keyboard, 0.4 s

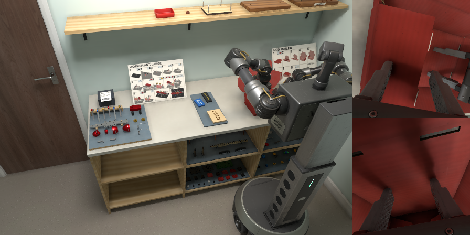R 709 1219 1526, -56 81 -14, 24 0 -97, 55. L 614 1116 1497, 19 94 26, 94 -26 23, 55. Base. Camera 2037, 0 66 75, 100 0 0

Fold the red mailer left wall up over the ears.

L> d2 f4 w1
